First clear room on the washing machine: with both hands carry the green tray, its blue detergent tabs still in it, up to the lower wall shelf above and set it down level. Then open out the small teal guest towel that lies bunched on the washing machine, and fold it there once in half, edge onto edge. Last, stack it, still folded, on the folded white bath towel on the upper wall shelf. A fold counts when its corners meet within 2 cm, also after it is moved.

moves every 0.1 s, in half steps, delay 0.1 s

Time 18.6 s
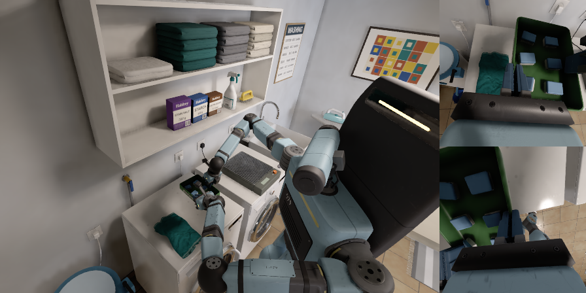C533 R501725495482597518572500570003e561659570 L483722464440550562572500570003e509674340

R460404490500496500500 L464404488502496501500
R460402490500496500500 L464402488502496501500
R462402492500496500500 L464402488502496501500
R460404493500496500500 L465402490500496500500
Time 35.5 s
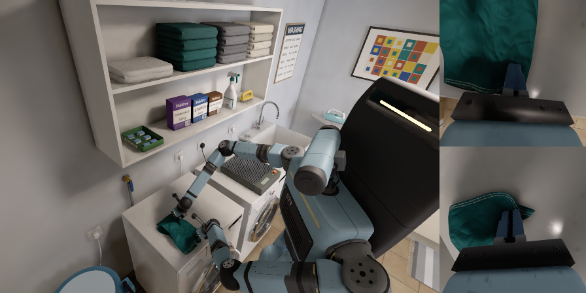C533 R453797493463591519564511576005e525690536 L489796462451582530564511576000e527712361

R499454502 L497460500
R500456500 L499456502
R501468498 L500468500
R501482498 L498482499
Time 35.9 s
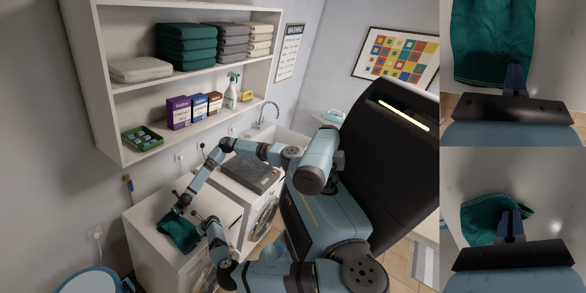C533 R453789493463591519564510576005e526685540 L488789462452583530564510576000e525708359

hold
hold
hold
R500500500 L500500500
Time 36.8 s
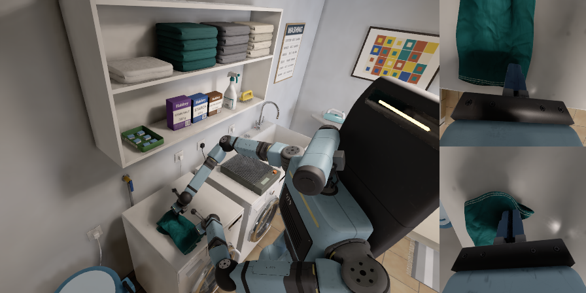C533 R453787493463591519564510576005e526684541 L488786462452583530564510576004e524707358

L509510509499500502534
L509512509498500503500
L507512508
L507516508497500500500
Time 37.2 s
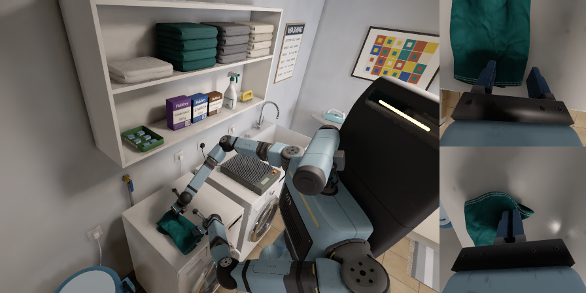C533 R453787493463591519564510576005e526684541 L490788463451582529564512576059e525708360

L508520506
L505528504499500502500e520528507
L500534500e526540502
L500528500e520528503
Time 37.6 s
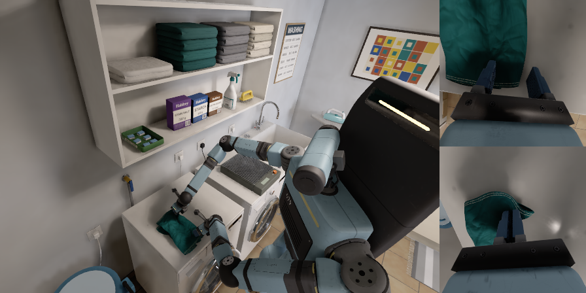C533 R453787493463591519564510576005e526684541 L491793465450582527564514575059e528712363

L500518500
hold
hold
hold
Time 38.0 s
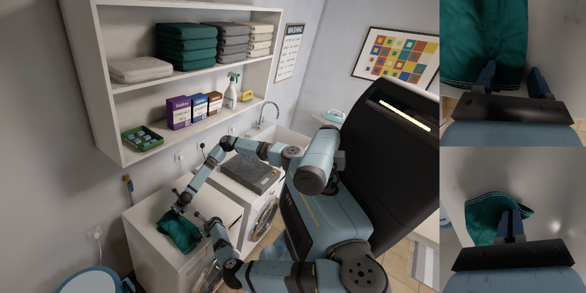C533 R453787493463591519564510576005e526684541 L491796465449582527564515575060e531715363

hold
L501508498501500498460
L500508500501500498460
L498508499502500497460
hold
L502508501502500497490
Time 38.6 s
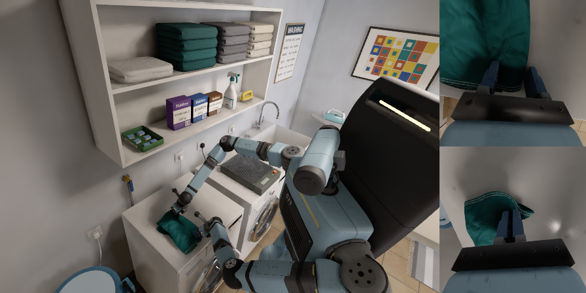C533 R453787493463591519564510576005e526684541 L491796464449582527564515575040e531715363

L498510499501500498490
L498508496501500498490
L498508496501500498490
L497508498500500500490
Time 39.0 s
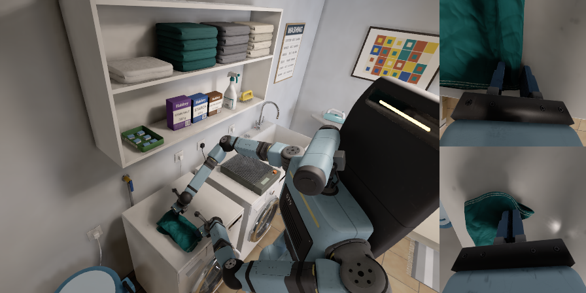C533 R453787493463591519564510576005e526684541 L491796465450582528565514575030e531715363

L500510500500500497490
L500508500500500497490
L502510501501500498492
L501510498501500498492
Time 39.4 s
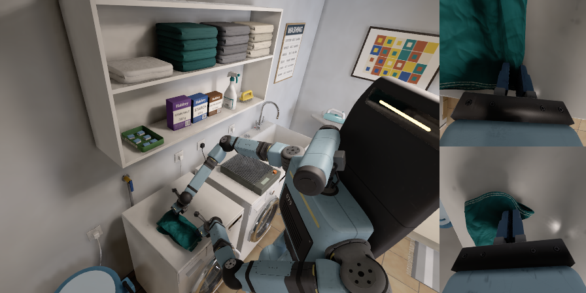C533 R453787493463591519564510576005e526684541 L491796465450582528565515575016e531715363

L501510498501500498492
L500510500501500498493
L503510500500500497495
L503510500500500497495
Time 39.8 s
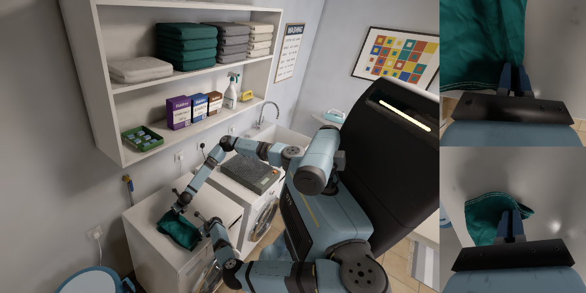C533 R453787493463591519564510576005e526684541 L491796465449581528565515575011e531715363

hold
L501506498
L501496498
L500482500
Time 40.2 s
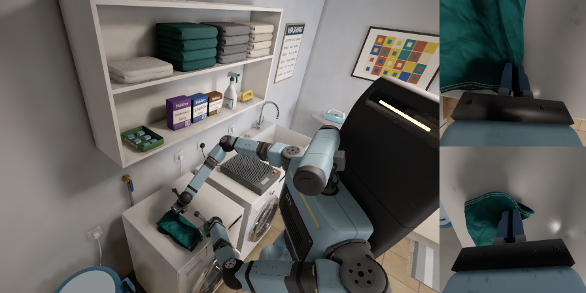C533 R453787493463591519564510576005e526684541 L491796465449582528565515575008e531715363

L499466502
L499456502
L500462500
L500474500
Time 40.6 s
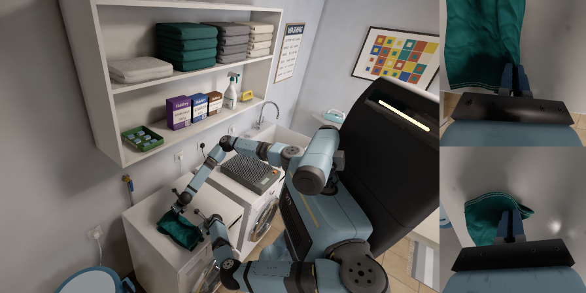C533 R453787493463591519564510576005e526684541 L491789465450582528565514575007e528712361

hold
hold
hold
L500500500
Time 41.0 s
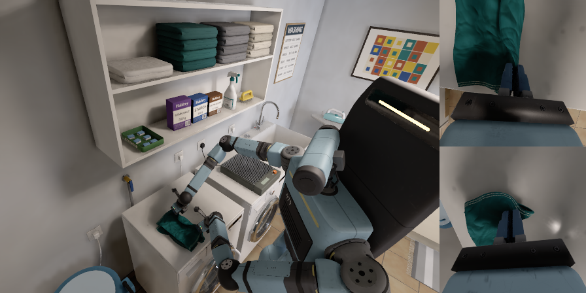C533 R453787493463591519564510576005e526684541 L491786465450582528565514575007e526710360

R500496497 L497496498
R493484492 L491484491501500498500
R485468484501500498500 L486468482
R477446471504500498500 L475448469504500498500
R471430462504500498500 L468430462505500496500
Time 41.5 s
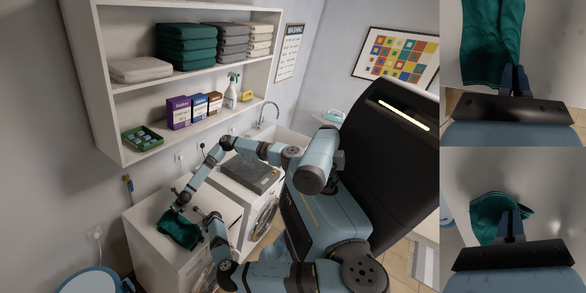C533 R451783491464591519564510576005e525683540 L489782463451582528565513575007e524708357

R467420461504500498500 L461422454505500496500
R465418460504500495500e474460478 L461418454505500496500
R465418457504500495500 L461418454505500494500
R465416457505502496500 L460416453505500494500
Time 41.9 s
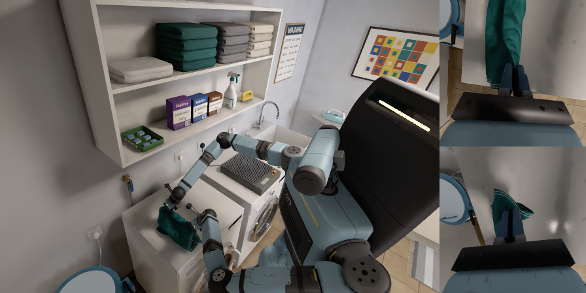C533 R445767483465591522565506576005e520676536 L481766454453582531565509576007e517699344

R466416458505502496500 L461416452505500496500
R464414458504500498500 L463416453505500496500
R466416458504500498500 L463416456505500496500
R470414463504500498500e476458468 L465414460504500495500
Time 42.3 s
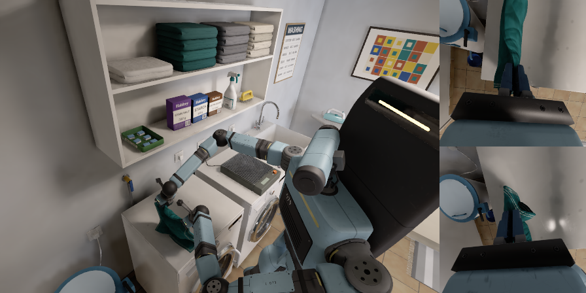C533 R437748473468591525565502576005e515668530 L473747443456583535565503576007e512689331

R472408467502500497500e482456474 L469410465502500497500
R476404472e487456481 L475408469501500498500
R481404476e490458483 L481404476e495470484
R479402477e490456483 L481400479e494442478
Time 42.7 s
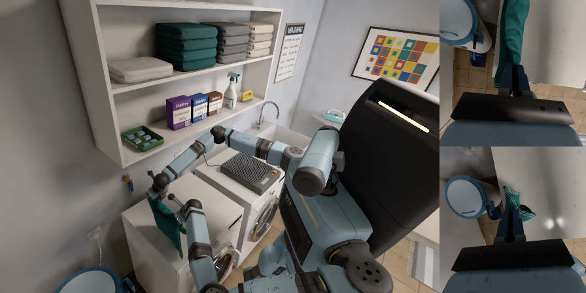C533 R430728466469592526565500576005e510659524 L466727435457583536565500576007e510678322

R483410480e491460481 L483410480e494432478
R486420482 L483420483
R489444487 L489446487
R493468492 L493468492
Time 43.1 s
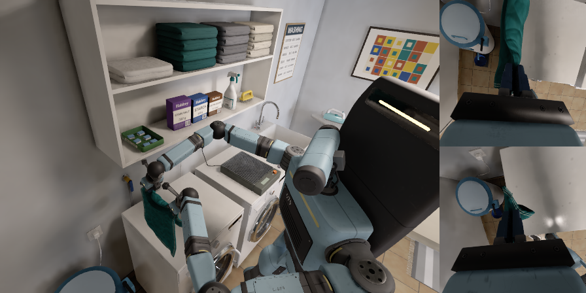C533 R427708461469591526565500576005e509651521 L462707430457583536565500576007e509666317

R497488498 L497486498
R497496500
hold
hold
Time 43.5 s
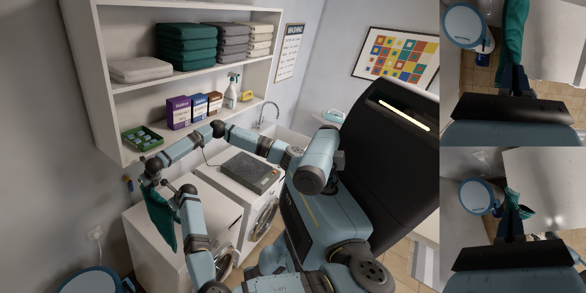C533 R426703460469592526565500576005e508649520 L461702430457583536565500576007e509664317

hold
hold
hold
hold
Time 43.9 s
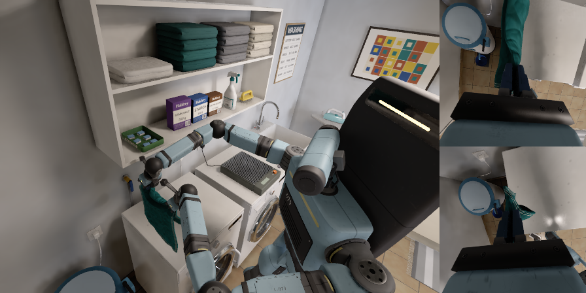C533 R425703460469591526565500576005e508649520 L461703429457583536565500576007e509664317

hold
hold
hold
hold
